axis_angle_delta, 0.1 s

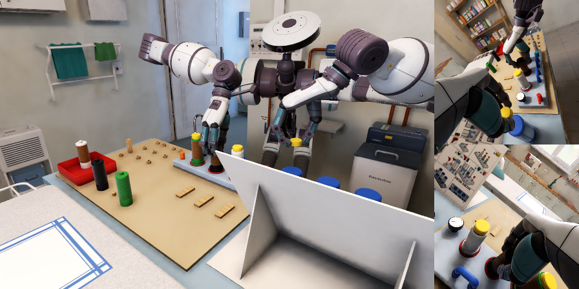R 684 -131 123, 0 0 -100, 99 -14 0, 29, tips 21 32 153, 30 80 155, 6 83 154. L 745 127 213, 0 0 -100, -21 98 0, 22, tips 22 -37 153, 30 -79 154, 6 -80 154. Base. Camera 1444 192 479, -85 -36 -38, -38 92 -2

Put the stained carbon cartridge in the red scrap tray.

right position: 0.0 0.0 0.0; gripper: 1.4; thumb: 0.3 2.2 -0.5; index: -0.1 -1.5 -0.4; middle: 0.0 -0.7 -0.2
left position: 0.0 0.0 0.0; gripper: 0.7; thumb: 0.1 -1.5 -0.4; index: 0.0 0.9 -0.3; middle: 0.0 0.6 -0.2
base: 0.0 0.0 0.0
